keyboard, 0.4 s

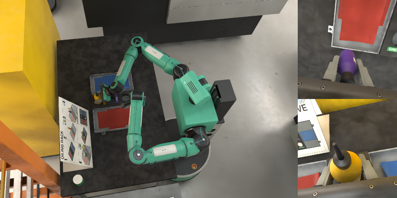R -279 1778 909, -75 65 -12, -15 0 99, 49. L 16 1691 779, 1 100 0, -15 0 99, 35. Base. Camera 1842, 5 89 46, 100 -6 0

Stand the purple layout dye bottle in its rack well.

R> r2 x5 L> x5
